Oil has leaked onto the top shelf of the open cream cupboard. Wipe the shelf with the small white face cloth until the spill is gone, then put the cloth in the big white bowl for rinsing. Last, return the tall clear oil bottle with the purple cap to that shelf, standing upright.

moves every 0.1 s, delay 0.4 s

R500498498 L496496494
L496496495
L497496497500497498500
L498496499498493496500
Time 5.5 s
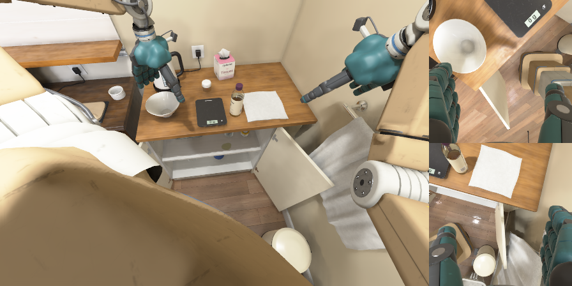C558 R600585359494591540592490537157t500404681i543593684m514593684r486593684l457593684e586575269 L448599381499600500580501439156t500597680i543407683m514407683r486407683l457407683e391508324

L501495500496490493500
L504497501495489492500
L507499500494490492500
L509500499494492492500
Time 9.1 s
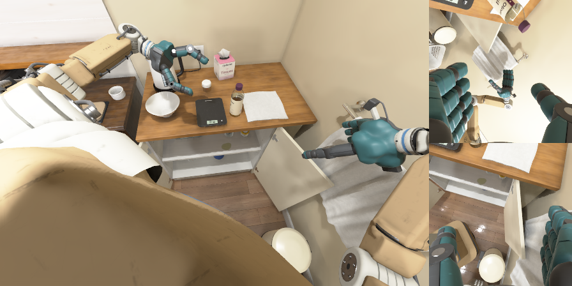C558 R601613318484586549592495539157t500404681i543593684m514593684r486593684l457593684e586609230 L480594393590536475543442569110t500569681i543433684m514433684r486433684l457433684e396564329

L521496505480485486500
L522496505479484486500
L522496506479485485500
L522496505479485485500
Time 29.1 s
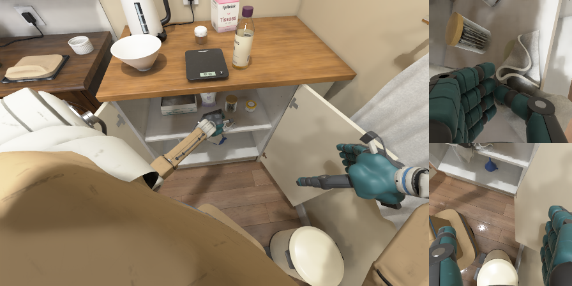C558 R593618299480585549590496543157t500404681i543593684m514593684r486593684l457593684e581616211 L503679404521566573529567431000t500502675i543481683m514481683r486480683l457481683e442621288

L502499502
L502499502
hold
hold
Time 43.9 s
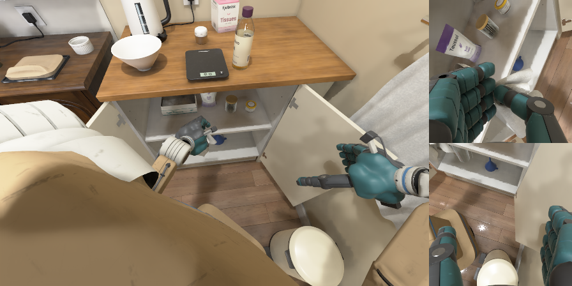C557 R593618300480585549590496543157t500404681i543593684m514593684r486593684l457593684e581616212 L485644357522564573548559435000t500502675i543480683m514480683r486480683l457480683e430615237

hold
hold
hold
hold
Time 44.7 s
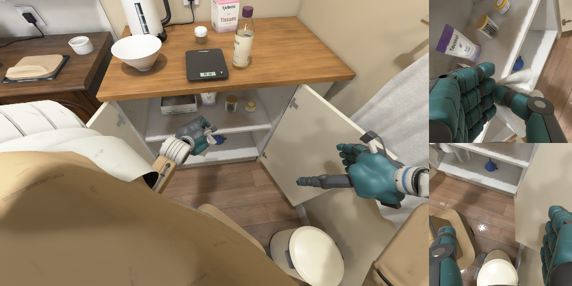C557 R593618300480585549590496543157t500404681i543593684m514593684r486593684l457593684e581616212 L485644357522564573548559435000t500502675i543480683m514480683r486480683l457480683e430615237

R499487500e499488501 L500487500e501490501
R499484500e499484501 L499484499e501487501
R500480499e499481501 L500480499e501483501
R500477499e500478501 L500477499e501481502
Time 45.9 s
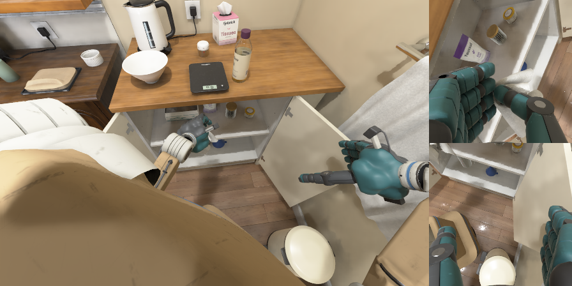C557 R595616302480585549590496543157t500404681i543593684m514593684r486593684l457593684e583616214 L487642359522564574548559435000t500502675i543480683m514480683r486480683l457480683e432617240

R500478499e499479501 L499478499e501480501
R499477499e500479501 L499477499e501480501
R499478499e499479501 L500478499e501481501
R500478499e500479501 L500478500e501481502
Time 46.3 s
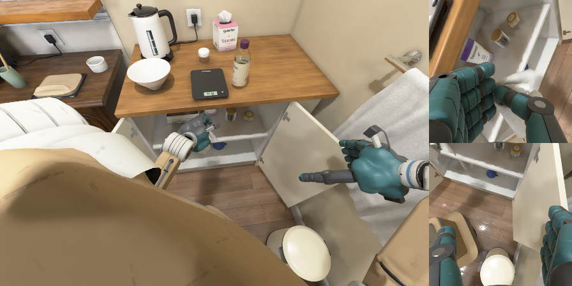C557 R595617302480585549590496543157t500404681i543593684m514593684r486593684l457593684e583616215 L488642359522564573548559435000t500502675i543480683m514480683r486480683l457480683e432618240

R500479500e500479501 L500478500e501480501
R500478499e500479501 L499477499e501480501
R499479499e499479501 L499479499e501480501
R499478499e500479501 L500478499e501480501
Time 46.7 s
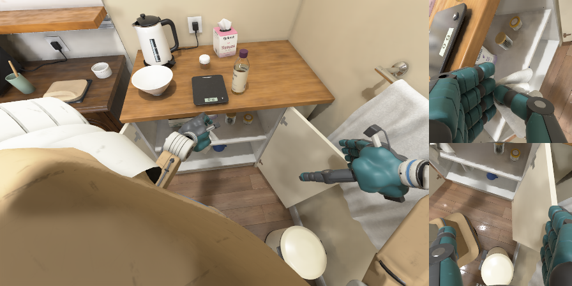C557 R596617303480585549590496543157t500404681i543593684m514593684r486593684l457593684e583616216 L488643360522564573548559435000t500502676i543480683m514480683r486480683l457480683e433618241

R499477499e501479501 L500477499e501481501
R500478499e500479501 L500478499e501481501
R500479499e500479501 L499479499e501480501
R499479499e500479501 L499479499e501480501
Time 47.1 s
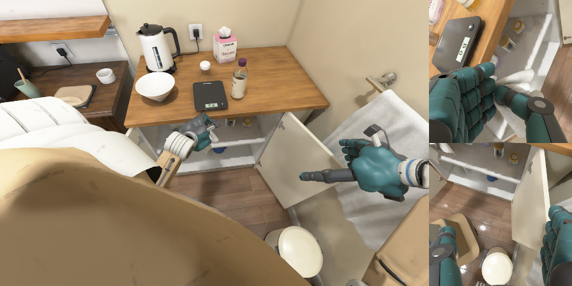C557 R596617303480585549590496543157t500404681i543593684m514593684r486593684l457593684e583616216 L488643360522564573548559435000t500502675i543480683m514480683r486480683l457480683e433618241

R499477499e501479501 L499477499e501480502
R499478499e501479501 L500477499e501480502
R500478499e501479501 L500478499e501481502
R500479499e501479501 L500479499e501481502
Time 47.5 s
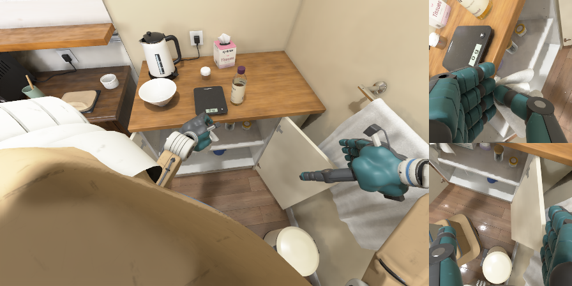C557 R596617303480585549590496543157t500404681i543593684m514593684r486593684l457593684e583616216 L488643360522564573548559435000t500502676i543480683m514480683r486480683l457480683e433618241

R499478499e501479501 L499478499e501481502
R499478499e500480501 L499478499e501481502
R499479499e500480501 L499479499e501481502
R499480499e500480501 L500480499e501481502
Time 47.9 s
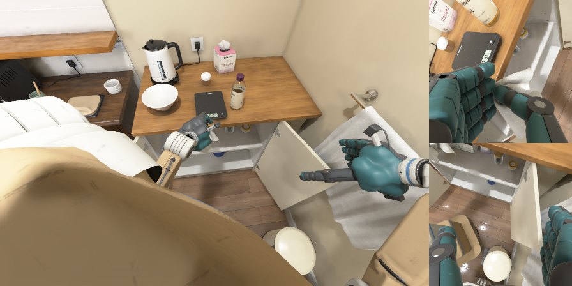C557 R596617303480585549590496543157t500404681i543593684m514593684r486593684l457593684e583616216 L488643360522564573548559435000t500502676i543480683m514480683r486480683l457480683e433618241

R500482499e498481500 L500482499e501481501
R500486499e497482499 L500486499e501481500
R499490499e498488500 L499489499e501487501
R499493499e500494501 L499493499e501495502
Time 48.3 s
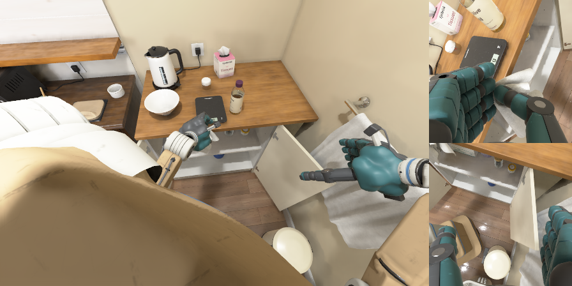C557 R596617304480585549590496543157t500404681i543593684m514593684r486593684l457593684e583616216 L488643360522564573548559435000t500502676i543480683m514480683r486480683l457480683e433618241

hold
hold
hold
hold
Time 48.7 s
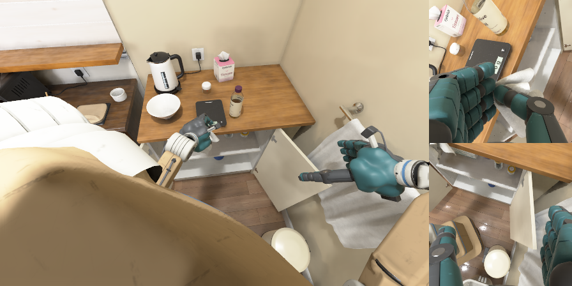C557 R596619304480585549590496543157t500404681i543593684m514593684r486593684l457593684e582616216 L488645361522564573548559435000t500502676i543480683m514480683r486480683l457480683e434617241

hold
hold
L493481499501493496500
L487465500502487494500
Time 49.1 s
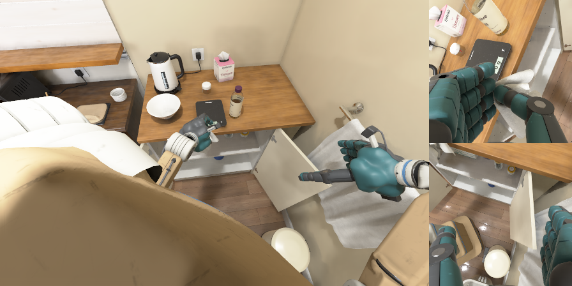C557 R596619304480585549590496543157t500404681i543593684m514593684r486593684l457593684e582616216 L488644361522564573548559435000t500502675i543480683m514480683r486480683l457480683e434617241

L484464507502484496500
L484470516502483499500
L482473524502483501500
L480474528501483501500
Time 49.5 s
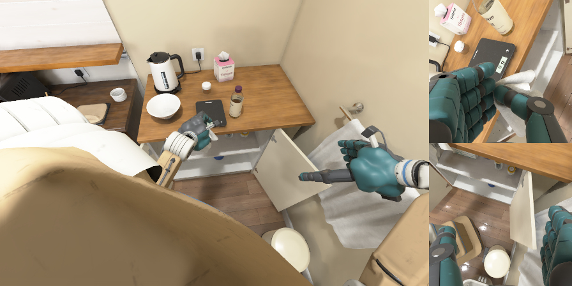C557 R596619304480585549590496543157t500404681i543593684m514593684r486593684l457593684e582616215 L486639361519563576554557439000t500502676i543480683m514480683r486480683l457480683e434617240

L475474529500483499500
L471473529499485498500
L469473527499487498500
L469474525499489498500
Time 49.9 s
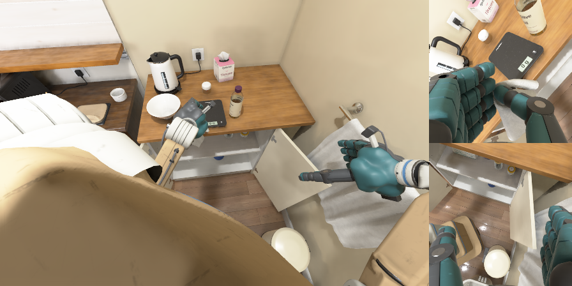C557 R596619304480585549590496543157t500404681i543593684m514593684r486593684l457593684e582616216 L479627369502561579568557455000t500502675i543480683m514480683r486480683l457480683e435620251

L469474526500490497500
L468474527500489497500
L467476529501488497500
L467479530502488497500
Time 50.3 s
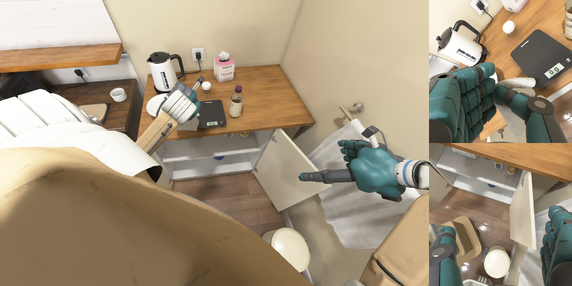C558 R596619303480585549590496543157t500404681i543593684m514593684r486593684l457593684e582616215 L467616381487562577579554470000t500502675i543480683m514480683r486480683l457480683e418615283

L465486530503488497500
L462494529503488497500
L462504528503489496500
L464512527503491495500
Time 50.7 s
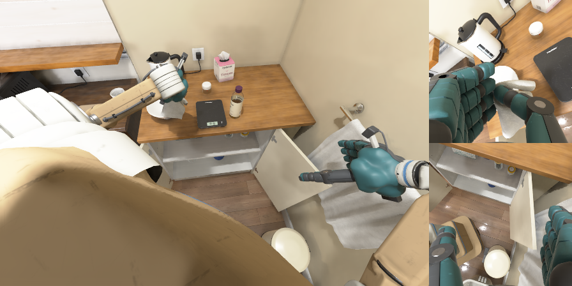C558 R596619303480585549590496543157t500404681i543593684m514593684r486593684l457593684e583616214 L452607394477563575585549484000t500502675i543480683m514480683r486480683l457480683e395588309

L469520522504493495500
L476525515503495496500
L487528507
L496529501500500499500
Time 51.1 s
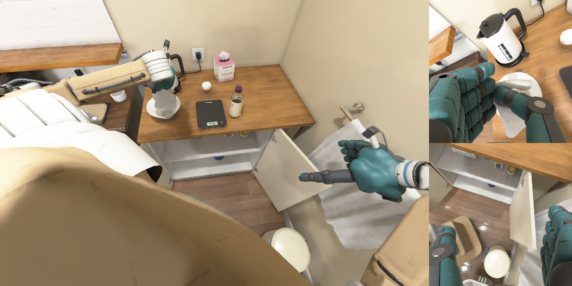C558 R596619303480585549590496543157t500404681i543593684m514593684r486593684l457593684e583616214 L436606407468561572590544502000t500502675i543480683m514480683r486480683l457480683e386567317

L501530497
L502530497499500499500
L501531497499500499500
L501531497499501499500
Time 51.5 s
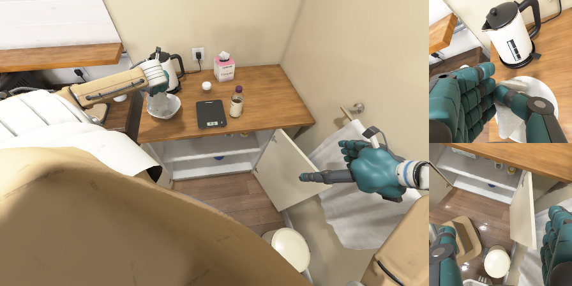C558 R597619303480585549590496543157t500404681i543593684m514593684r486593684l457593684e583615214 L427618414467561572591539509000t500502675i543480683m514480683r486480683l457480683e386570313

L501530497
L501529498499500499500
L501519498
L501507498
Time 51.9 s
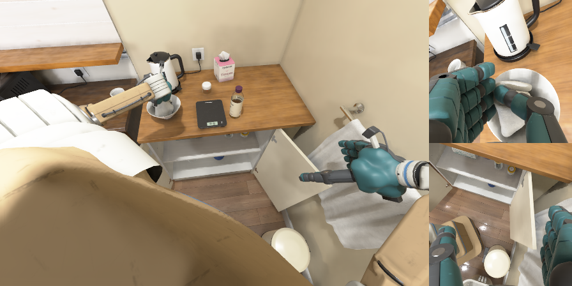C558 R597619303480585549590496543157t500404681i543593684m514593684r486593684l457593684e583615214 L427632414467563571592538508000t500502675i543480683m514480683r486480683l457480683e391584308

hold
hold
hold
hold
